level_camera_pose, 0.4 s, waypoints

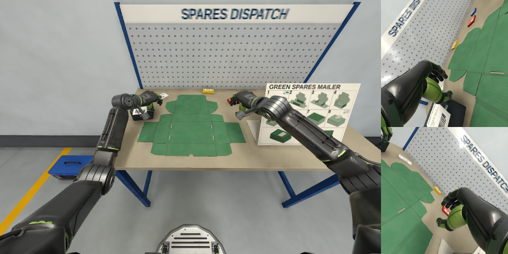R 219 378 504, -2 89 46, -31 -45 84, 36, tips 15 21 124, 21 72 126, 4 72 125, -12 72 122, -27 74 109. L -196 434 597, 1 87 50, -66 38 -65, 36, tips 15 -21 124, 21 -72 126, 4 -72 125, -12 -72 122, -27 -74 109. Base. Head 0 45. Camera 532, 0 71 70, 100 0 0
R555594376498589546469455584036t500500500i500500500m500500500r500500500l500500500 L451609399501587550434538435036t500500500i500500500m500500500r500500500l500500500 B500500500 E500500

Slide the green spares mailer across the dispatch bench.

R554611393501591542468460586018t501518496i500489498m500493499r500497500l500498500 L450615400501587550434538435018t501482496i500511498m500507499r500503500l500502500
